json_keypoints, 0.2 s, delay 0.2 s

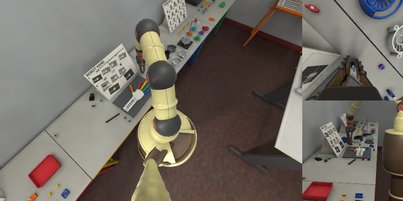R 563 -385 38, 0 0 -100, -62 -79 0, 14. Camera 18 139 974, 26 -31 -92, -77 -64 0
{"arm": {"points": [563.0, -384.6, 157.8, 573.6, -371.6, 37.8, 552.6, -398.3, 37.9]}}

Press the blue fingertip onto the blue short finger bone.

{"arm": {"points": [520.0, -364.7, 183.7, 528.2, -359.5, 63.7, 512.2, -371.6, 63.8]}}
